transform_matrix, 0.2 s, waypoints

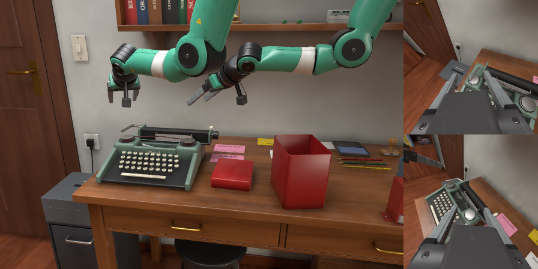R 362 159 264, 74 31 -60, 40 -92 0, 64. L 475 385 265, 80 0 -60, 0 -100 0, 64. Base. Camera -509 477 497, 87 -33 -36, -36 -93 -1
right matrix: 0.550 0.396 0.735 0.362 0.240 -0.918 0.314 0.159 0.800 0.004 -0.601 0.264; gripper: 0.064
left matrix: 0.600 -0.001 0.800 0.475 0.001 -1.000 -0.001 0.385 0.800 0.001 -0.600 0.265; gripper: 0.064
base: 0.000 0.000 0.000

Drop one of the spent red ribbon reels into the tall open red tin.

right matrix: 0.551 0.396 0.735 0.362 0.240 -0.918 0.314 0.159 0.799 0.004 -0.601 0.239
left matrix: 0.600 -0.001 0.800 0.475 0.000 -1.000 -0.001 0.385 0.800 0.001 -0.600 0.240
